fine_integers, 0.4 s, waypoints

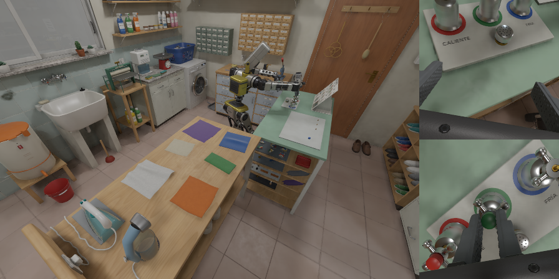R 508 -349 971, -1 -26 -97, -100 4 0, 18. L 519 -142 952, -11 -77 -63, -99 14 0, 110. Base. Camera -1332 -1322 1797, 44 64 -63, 83 -56 1
50803,-34896,97116,20429,-21171,2682,1783,51912,-14185,95169,15475,-17906,7382,11000,0,0,0

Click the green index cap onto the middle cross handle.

50688,-34860,96549,20432,-21182,2708,803,51917,-14182,95168,15476,-17906,7382,11000,-4,0,1
